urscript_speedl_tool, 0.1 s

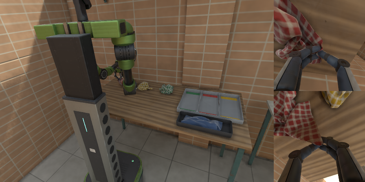R -168 633 1469, -1 100 1, 64 1 -77, 0, tips 0 -5 142, 12 7 144, -12 6 144. L -263 701 1647, 1 100 2, -95 0 32, 0, tips 0 4 141, 12 -6 144, -12 -7 144. Base. Camera 771, -4 47 88, 100 8 0

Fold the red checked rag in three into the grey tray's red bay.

speedl(in_tool([-0.043, 0.030, -0.061, -0.02, -0.02, 0.11]), a=5) # right
rq_move(254) # right
set_thumb([0.000, 0.000, 0.000]) # right
set_index([0.000, 0.000, 0.000]) # right
set_middle([0.000, 0.000, 0.000]) # right
speedl(in_tool([0.017, -0.011, -0.127, 0.00, -0.15, 0.24]), a=5) # left
rq_move(255) # left
set_thumb([0.000, 0.000, 0.000]) # left
set_index([0.000, 0.000, 0.000]) # left
set_middle([0.000, 0.000, 0.000]) # left
set_base([0.000, 0.000, 0.00])
